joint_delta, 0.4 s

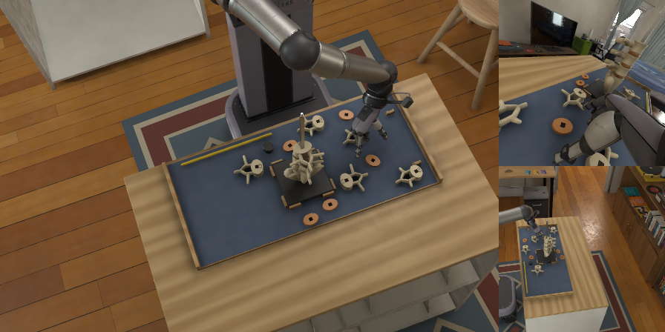R joints 95 -15 48 84 73 84 9, 468 82 843, 44 12 -89, 26 -97 0, 56, tips 13 -7 104, 13 87 105, 6 37 62, -8 33 56. Torso joints 807. Base. Camera 1181 -386 2475, -43 8 -90, 33 94 -7

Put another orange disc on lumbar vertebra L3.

R499513462525430434470488t500509496i500490494m500500500r500500500 B500500500
